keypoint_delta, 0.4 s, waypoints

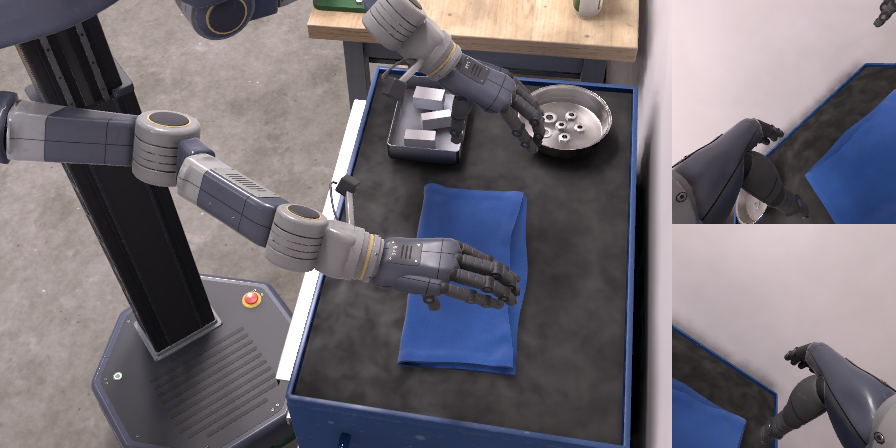R 84 976 651, 57 82 -10, 80 -58 -15, 96, tips 15 -12 123, 21 106 124, 4 107 126, -13 107 122, -27 101 104. L 143 987 922, 19 98 -7, -91 20 37, 96, tips 15 12 123, 21 -104 125, 4 -106 126, -12 -106 122, -28 -104 102. Camera 2099, -7 78 62, 100 9 0

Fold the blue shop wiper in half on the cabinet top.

done
